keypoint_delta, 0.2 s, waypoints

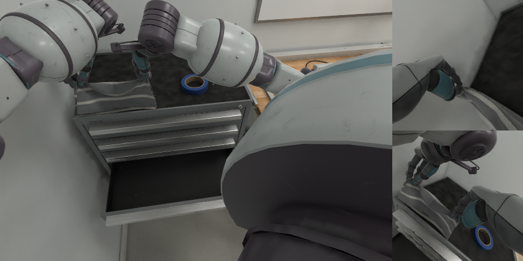R -172 411 579, -13 99 6, -37 -10 92, 0, tips 21 63 148, 34 65 154, 5 64 152. L -399 435 579, -16 93 -32, 93 3 -38, 0, tips 22 -53 151, 31 -71 155, 6 -67 153. Camera 1518, 0 77 64, 100 0 0

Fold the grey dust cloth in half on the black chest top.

R500503501t505521488i495478489m501493496 L500502500t501489496i499511496m500503498
